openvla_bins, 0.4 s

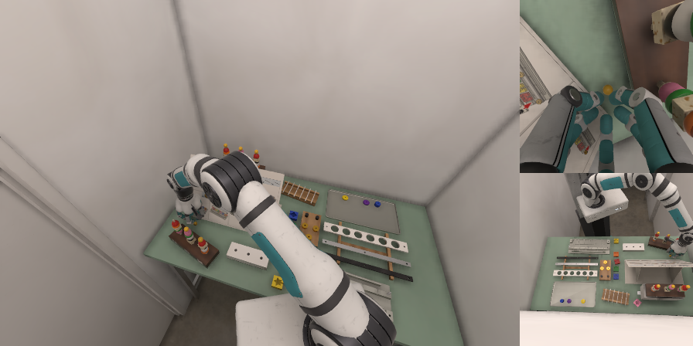R -296 193 945, -4 69 72, -96 -22 16, 22, tips 0 -19 146, 18 -6 147, 11 15 147, -11 15 146, -18 -6 147. Base. Camera 877, 0 -70 -72

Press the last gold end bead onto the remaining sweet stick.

127 143 140 128 128 128 35 128 128 128 128 128 128 128 128 128 128 128 128 128 128 128 128 128 128
